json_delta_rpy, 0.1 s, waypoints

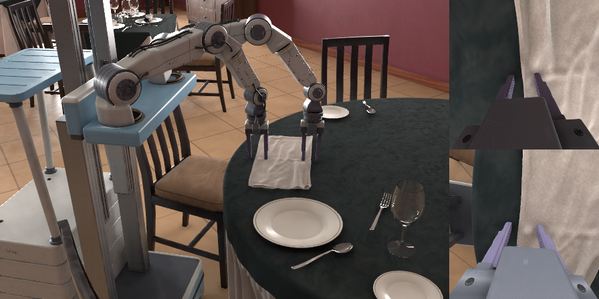R 599 220 13, 2 5 -100, 100 7 2, 48. L 789 233 14, -1 -17 -98, -100 -7 2, 38. Camera 914 -1396 839, -24 87 -44, 97 25 -4

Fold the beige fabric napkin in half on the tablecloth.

{"right": {"position": {"x": -0.4, "y": -0.7, "z": -3.0}, "rotation": {"roll": -0.1, "pitch": 0.1, "yaw": 0.0}, "grip": 0.51}, "left": {"position": {"x": 0.4, "y": -0.5, "z": -1.7}, "rotation": {"roll": 0.1, "pitch": 0.1, "yaw": 0.0}, "grip": 0.40}}
